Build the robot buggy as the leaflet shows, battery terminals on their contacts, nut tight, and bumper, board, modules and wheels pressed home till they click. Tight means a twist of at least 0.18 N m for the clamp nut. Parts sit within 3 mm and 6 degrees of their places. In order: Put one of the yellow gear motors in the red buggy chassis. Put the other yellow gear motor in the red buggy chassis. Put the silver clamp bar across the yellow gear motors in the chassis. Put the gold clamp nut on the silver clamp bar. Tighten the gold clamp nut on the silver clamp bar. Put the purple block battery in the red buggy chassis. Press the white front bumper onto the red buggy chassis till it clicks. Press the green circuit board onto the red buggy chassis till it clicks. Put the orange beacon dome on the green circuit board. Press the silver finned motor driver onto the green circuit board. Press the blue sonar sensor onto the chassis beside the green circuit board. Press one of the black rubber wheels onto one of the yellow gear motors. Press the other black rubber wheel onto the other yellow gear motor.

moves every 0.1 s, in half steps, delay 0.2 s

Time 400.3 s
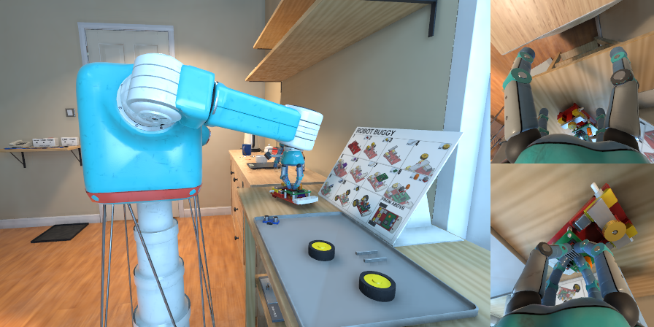C510 R541558469501600497588501547009t500489622i512500622m500511622r487500622e531504398 L547548527500600500585500553126t500573623i572500623m500427623r428500623e479491552

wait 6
R498496499
R498498499
R498500499
hold
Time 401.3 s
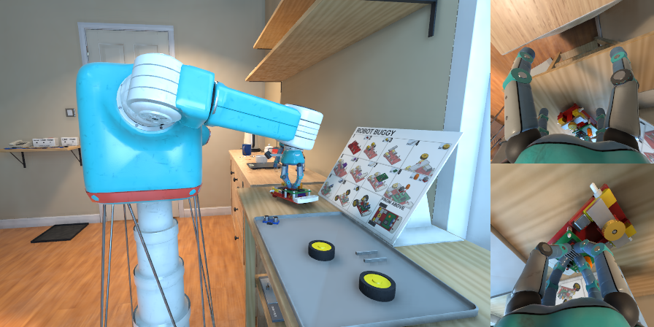C510 R541558469501600497588501547009t500489622i512500622m500511622r487500622e531504398 L547548527500600500585500553126t500573623i572500623m500427623r428500623e479491552

R498498499
hold
hold
hold
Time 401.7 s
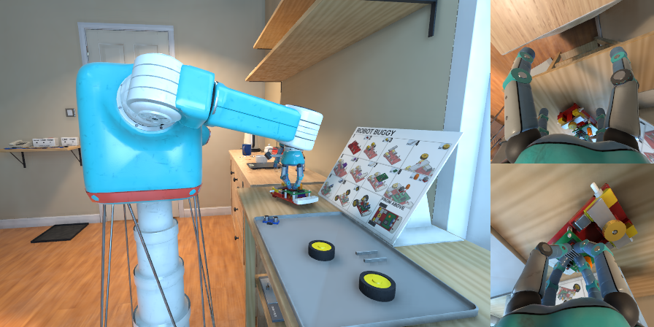C510 R541558468501600497588501547009t500489622i512500622m500511622r487500622e531504398 L547548527500600500585500553126t500573623i572500623m500427623r428500623e479491552

Rt500513493i481501489m500481488r520501488
Rt500499500i499500500m500499500r501500500
Rt500498500i501500500m500501500r499500500
Rt500498500i502500500m500502500r498500500
Rt500499499i501500499r499500499
hold
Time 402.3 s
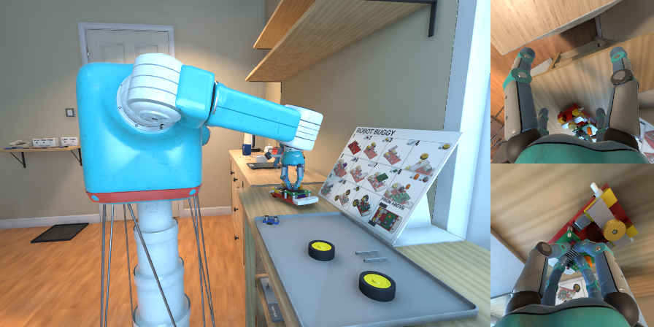C510 R541558468501600497588501547014t500486623i514500623m500513623r485500624e531504398 L547548527500600500585500553126t500573623i572500623m500427623r428500623e479491552

hold
hold
Rm500501499
hold
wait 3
